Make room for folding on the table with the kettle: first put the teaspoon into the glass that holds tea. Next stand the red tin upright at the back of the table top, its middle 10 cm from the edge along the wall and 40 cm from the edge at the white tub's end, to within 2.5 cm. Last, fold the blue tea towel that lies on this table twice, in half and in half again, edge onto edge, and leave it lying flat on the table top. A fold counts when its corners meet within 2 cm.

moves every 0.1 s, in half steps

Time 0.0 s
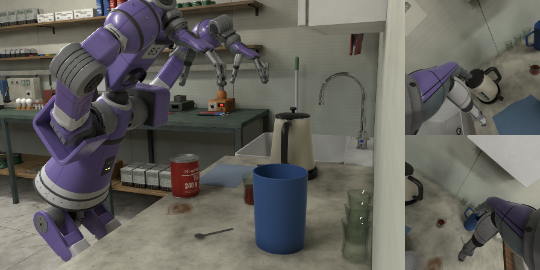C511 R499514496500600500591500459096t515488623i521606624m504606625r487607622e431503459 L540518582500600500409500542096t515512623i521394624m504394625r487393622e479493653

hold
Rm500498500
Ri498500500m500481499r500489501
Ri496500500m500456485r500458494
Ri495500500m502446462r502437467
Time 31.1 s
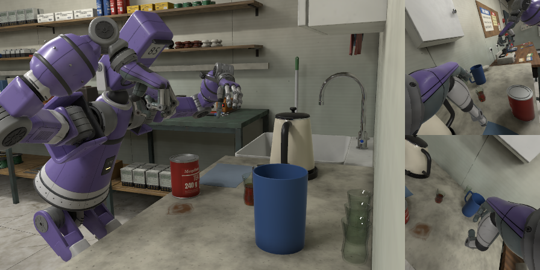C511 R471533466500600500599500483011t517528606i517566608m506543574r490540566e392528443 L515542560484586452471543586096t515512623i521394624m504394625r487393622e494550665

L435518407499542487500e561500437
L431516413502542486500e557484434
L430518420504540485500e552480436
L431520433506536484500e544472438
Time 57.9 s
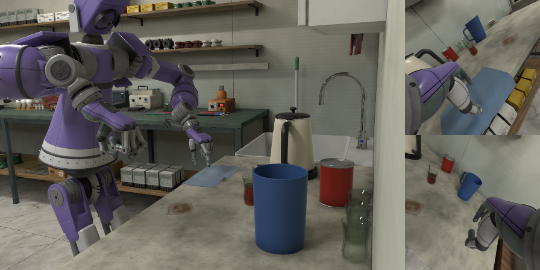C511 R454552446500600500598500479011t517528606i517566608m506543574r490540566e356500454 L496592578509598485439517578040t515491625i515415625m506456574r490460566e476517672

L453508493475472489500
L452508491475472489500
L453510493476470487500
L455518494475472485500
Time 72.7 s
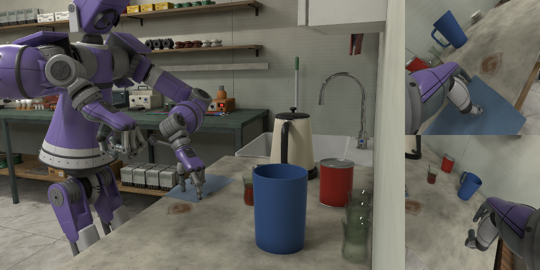C511 R454552446500600500598500479011t517528606i517566608m506543574r490540566e356500454 L487600525500600500439500579046t515492624i515406625m506456574r490460566e493541617

Lt500503500i501500500
Li500502500
Li500504501
Lt501502500i500505501
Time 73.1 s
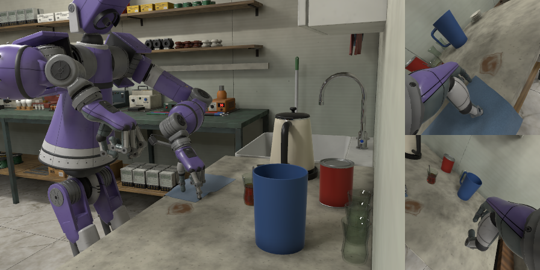C511 R454552446500600500598500479011t517528606i517566608m506543574r490540566e356500454 L487600525500600500439500579047t515494624i515407625m506456574r490460566e493541617

Li500505501
L502496504t500501500i500505500
L504482514t500499500i500505500
L512470530500504500500
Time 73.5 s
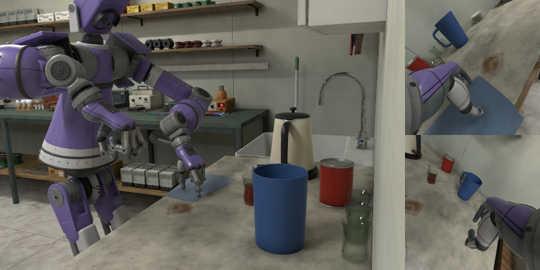C511 R454552446500600500598500479011t517528606i517566608m506543574r490540566e356500454 L488598527500600500439500579045t515495624i515413625m506456574r490460566e494540618

L520474557500512500500i500501500
L526484580501520502500t500499500i500499500
L529494592501526502500e501446603
L530502588500526500500
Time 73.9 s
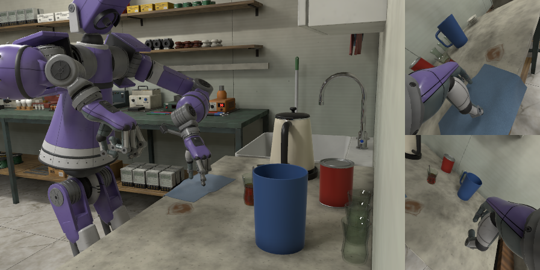C511 R454552447500600500598500479011t517528606i517566608m506543574r490540566e356500454 L493595543500600501452500588044t515494624i515413625m506456574r490460566e495532635

L525512574500522500500
L515520552501516502500
L509526524
L503526507
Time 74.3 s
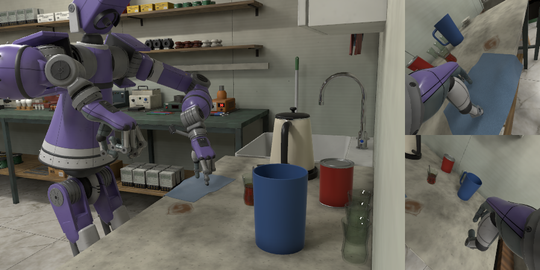C511 R454552447500600500598500479011t517528606i517566608m506543574r490540566e356500454 L496599552500600501460499592044t515494624i515413625m506456574r490460566e493527646

L500518500
hold
hold
hold
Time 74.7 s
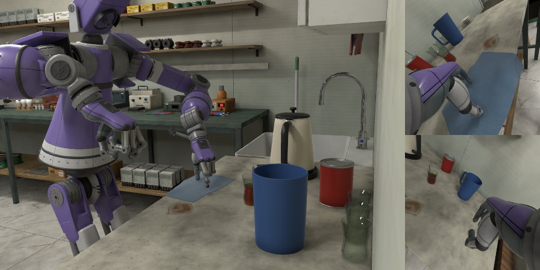C511 R454552447500600500598500479011t517528606i517566608m506543574r490540566e356500454 L496600552500600500460500592044t515494624i515413625m506456574r490460566e492528646

hold
L498504501
L493504503500494500500
L488504503500488500500
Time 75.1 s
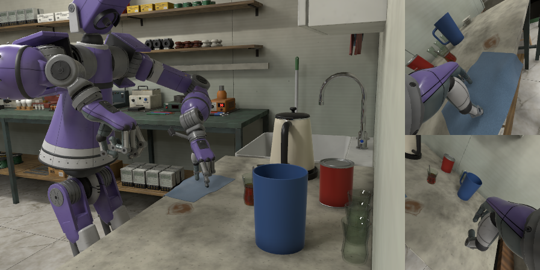C511 R454552446500600500598500479011t517528606i517566608m506543574r490540566e356500454 L496600553500600500459500591045t515494624i515412625m506456574r490460566e492528646

L482504504503482501500
L482504504503482501500
L484504503500484500500
L488504503500488500500
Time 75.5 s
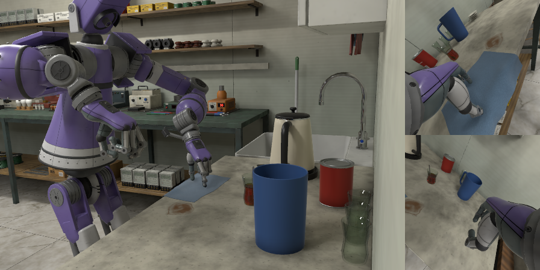C511 R454552446500600500598500479011t517528606i517566608m506543574r490540566e356500454 L492600553500600500448500585045t515494624i515411625m506456574r490460566e490532647

Li501502500
hold
Li501502500
hold
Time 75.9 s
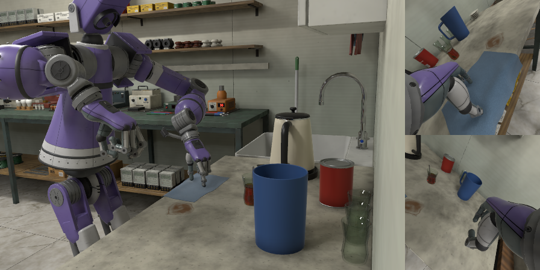C511 R454552446500600500598500479011t517528606i517566608m506543574r490540566e356500454 L492600553500600500447500585044t515494624i515412625m506456574r490460566e490532646

L498504501500498500500
L500504500500494500500
L502504499501492502500i500502501
L504504498501490502500
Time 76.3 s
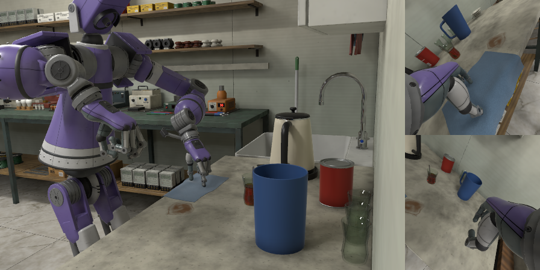C511 R454552446500600500598500479011t517528606i517566608m506543574r490540566e356500454 L492600553500600500444500583044t515494624i516413626m506456574r490460566e490533646

R500500500 L506504499500490500500i499501500
L506506499502490499500
hold
hold
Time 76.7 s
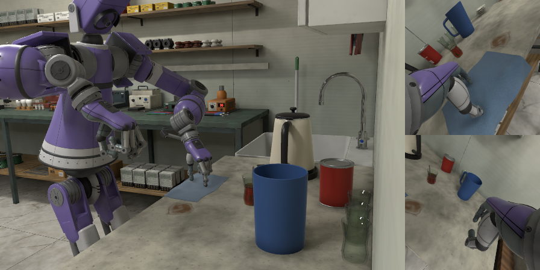C511 R454552446500600500598500479011t517528606i517566608m506543574r490540566e356500454 L493600553500600500440500580044t515494624i515414625m506456574r490460566e490534645

L501504502501498502500i499499500
hold
Lt500499500
Li500499500
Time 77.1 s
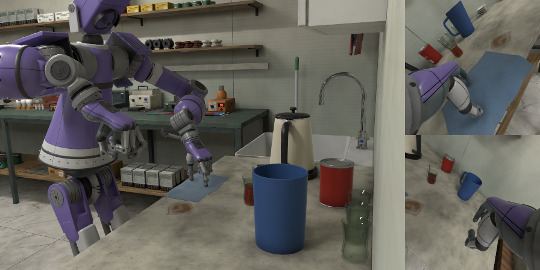C511 R454552446500600500598500479011t517528606i517566608m506543574r490540566e356500454 L493600553500600500439500580044t515494624i514414625m506456574r490460566e490534645

hold
R502500504502502499500
R505500511508504498500 Li501498500
R510498522515506495500
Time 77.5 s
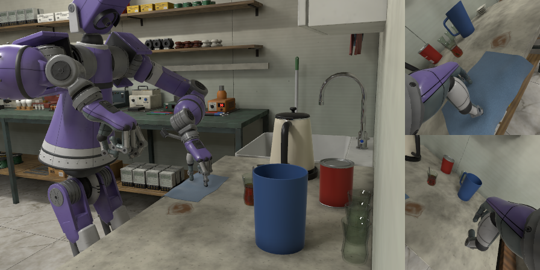C511 R455552448501600504597500477011t517528606i517566608m506543574r490540566e356500454 L493600553500600500439500579044t515494624i515413625m506456574r490460566e490534645

R515496533523510494500
R520494544533516491500
R523492555544520491500
R528486564553524491500
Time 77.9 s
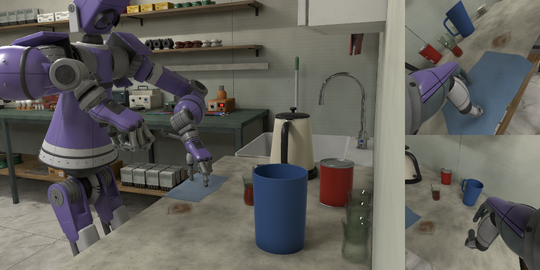C511 R459550459509595529594501465011t517528606i517566608m506543574r490540566e357500453 L493600553500600500439500579044t515494624i515412625m506456574r490460566e490534645

R530480570560526492500
R533472577571532491500
R534464574577536495500
R535456572586538500500 Li500500501
